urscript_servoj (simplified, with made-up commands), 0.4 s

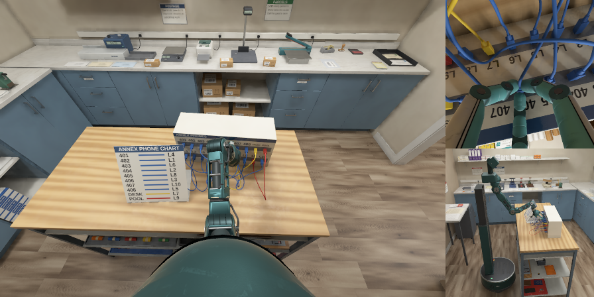R joints -2 25 91 -27 -99 -39, 643 -27 163, 74 2 -67, 47 70 54, 8, tips 0 -10 153, 9 5 151, -14 8 152. Torso joints 835. Base. Head 0 50. Camera 106 0 825, 64 0 -77, 0 -100 0
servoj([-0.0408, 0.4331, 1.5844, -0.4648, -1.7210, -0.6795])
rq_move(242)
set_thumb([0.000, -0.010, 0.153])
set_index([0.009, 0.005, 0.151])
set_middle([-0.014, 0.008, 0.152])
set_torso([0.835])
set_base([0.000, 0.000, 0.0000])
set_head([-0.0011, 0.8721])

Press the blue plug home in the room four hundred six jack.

servoj([-0.0331, 0.4613, 1.5411, -0.4609, -1.7042, -0.6775])
rq_move(255)
set_thumb([0.000, -0.006, 0.152])
set_index([-0.006, -0.003, 0.142])
set_middle([-0.014, 0.008, 0.153])
set_base([0.000, 0.000, 0.0003])
